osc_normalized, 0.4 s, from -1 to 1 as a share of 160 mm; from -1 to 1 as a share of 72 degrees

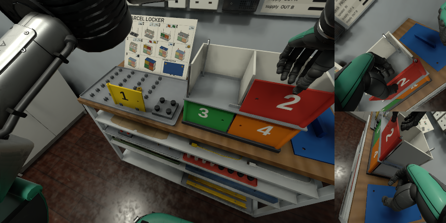R 448 -400 201, 0 0 -100, 50 87 0, 16, tips 15 25 125, 15 69 125, 6 43 74, -10 40 66, -21 39 59. L 476 -195 269, -4 -3 -100, -96 28 4, 25, tips 15 -27 125, 22 -67 125, 4 -66 125, -13 -67 121, -28 -69 109. Base. Head 15 40. Camera 143 22 477, 64 20 -74, 26 -96 -4

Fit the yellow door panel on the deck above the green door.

[0.000, 0.000, 0.000, 0.000, 0.000, 0.000, 0.66, 0.000, 0.000, 0.000, 0.000, 0.000, 0.000, 0.000, 0.000, 0.000, 0.000, 0.000, 0.000, 0.000, 0.000, 0.000, -0.001, 0.002, 0.253, 0.000, 0.000, 0.000, 0.49, 0.000, 0.000, 0.000, 0.000, 0.000, 0.000, 0.000, 0.000, 0.000, 0.000, 0.000, 0.000, 0.000, 0.000, 0.000, 0.000, 0.000, 0.000, 0.000, 0.000]
